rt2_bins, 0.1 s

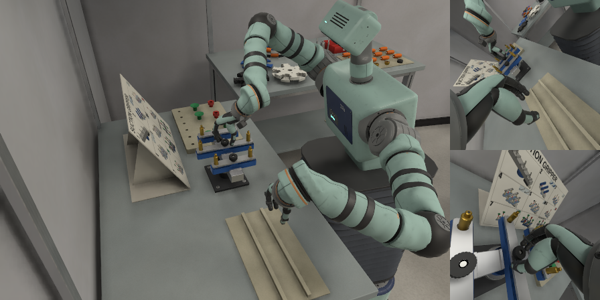R 507 5 126, 0 0 -100, 75 -67 0, 33, tips 13 16 105, 18 62 105, 4 62 106. L 442 356 139, 1 0 -100, -13 99 0, 36, tips 13 -15 104, 18 -64 105, 3 -63 105. Base. Camera 656 911 750, -13 -80 -58, -98 18 -3

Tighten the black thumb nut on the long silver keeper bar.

0 128 128 129 129 128 140 149 128 128 128 128 128 128 128 128 128 128 128 128 128 128 128 141 128 128 128 128 128 128 128 128 128 128 128 128
